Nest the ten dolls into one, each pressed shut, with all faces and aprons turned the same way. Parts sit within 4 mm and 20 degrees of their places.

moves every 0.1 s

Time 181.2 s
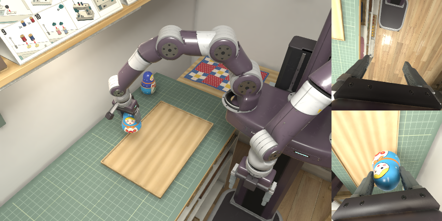C543 R463718472510597523408500540069e506614452 L564694365500600500584500445094e605582379

R507486540501483500500
R507489541501484500500
R507490541501484500500
R506492541501484500500
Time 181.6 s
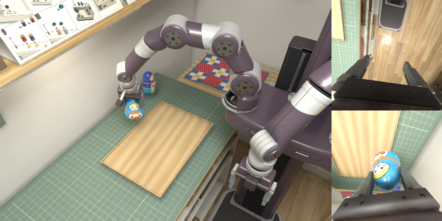C543 R465714487505597525402500519069e510609461 L564694364500600500584500445094e605582379

R506494541500484500500
R505494541500484500500
R505495541501484500500
R506496542501484500500
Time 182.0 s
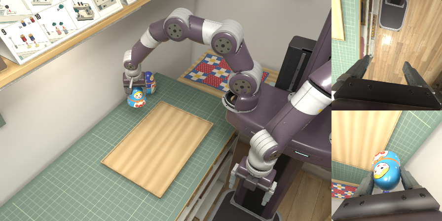C543 R467712506498597525400500493069e513608470 L564694365500600500584500445094e605582379

R507496542501484500500
R508497542501484500500
R508498541500484500500
R508498542500484501500
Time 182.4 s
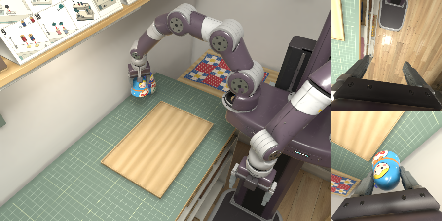C543 R470712524493597524405500469069e517609480 L564694365500600500584500445094e605582379

R507498541501484501500
R508498541501484500500
R508498541501484500500
R507498541500484500500
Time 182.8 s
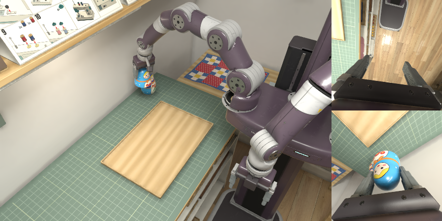C543 R473711542487597522415500448069e520612491 L565694365500600500584500445094e605582379

R507499541500484501500
R506501541501485501500
R506502541501486500500
R506503540501491500500
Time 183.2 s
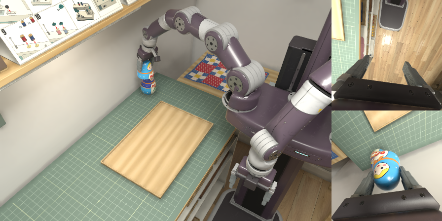C543 R475712559483597518427500431069e523620502 L565694365500600500584500445094e605582379

R505505539501496501500
R504513532
R504520522
R503525510501500500500
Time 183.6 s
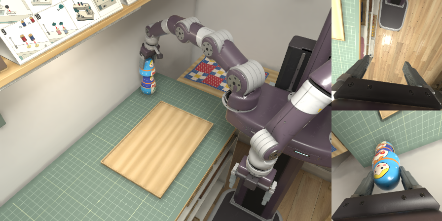C543 R476719572481597518429499430069e525634509 L565694365500600500584500445094e605582379

R502527501
R501525498
R501521498
R500515499
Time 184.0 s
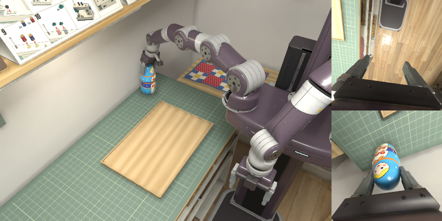C543 R477729572482597518429500430069e524643510 L565694365500600500584500445094e605582379

R500511498
R500507498
R501505499
R501501499
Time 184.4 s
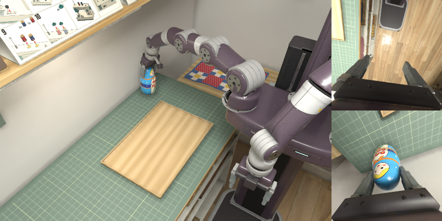C543 R476733572482597518429500430069e524647510 L565694365500600500584500445094e605582379

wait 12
R501499498
hold
R501498498
hold
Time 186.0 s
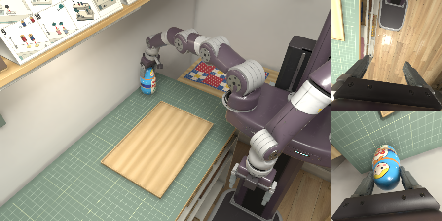C543 R476733571482597519429500430069e524647510 L565694365500600500584500445094e605582379

hold
R501502499
R501504499
R501506499
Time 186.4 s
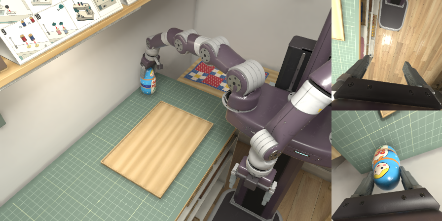C543 R477734571482597518429500430069e524648510 L565694365500600500584500445094e605582379

R500506499
R500506499
R500506499
R501505499
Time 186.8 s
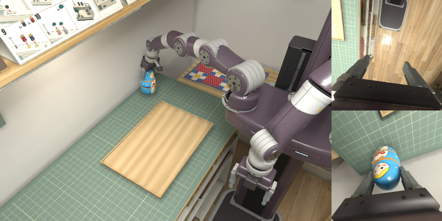C543 R476737571482597518429500430069e524651510 L565694365500600500584500445094e605582379

R501503499
hold
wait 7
R502499499
R502500499
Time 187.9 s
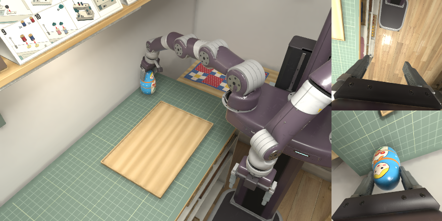C543 R476738572482597519429500430069e524653510 L565694365500600500584500445094e605582379

R502501499
R501502499
R501503499
R501503499
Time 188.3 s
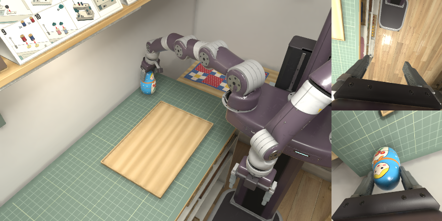C543 R476740572482597518429500430069e524654510 L565694365500600500584500445094e605582379

R502502499
R502503498
R502504499
hold
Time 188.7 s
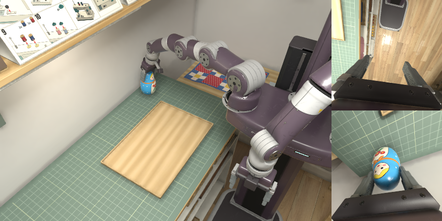C543 R476740572481596519429500430069e524655510 L565694365500600500584500445094e605582379

hold
hold
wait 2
R502502498
R502500498
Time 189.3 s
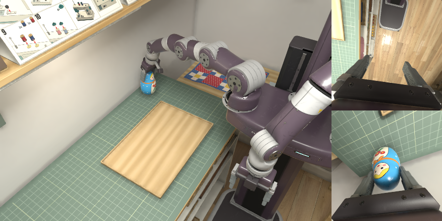C543 R476740572481596519429500430069e524655510 L565694365500600500584500445094e605582379

R502498498
R502496498
hold
hold
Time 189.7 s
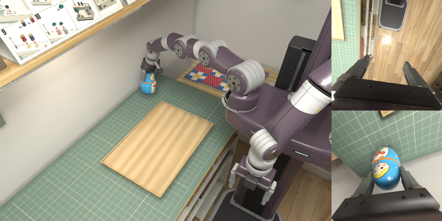C543 R477740571482597518429500430069e524653510 L564694365500600500584500445094e605582379

hold
hold
hold
R501499499
R501500499
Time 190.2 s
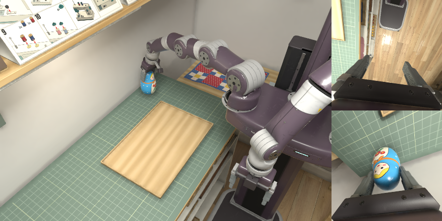C543 R477739571482597518429500430069e524653510 L565694365500600500584500445094e605582379

R501500499
hold
hold
hold
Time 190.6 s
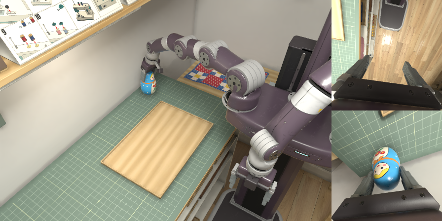C543 R477740572482597519429500430069e524654510 L565694365500600500584500445094e605582379

R501499499500500500517
hold
hold
R501499498
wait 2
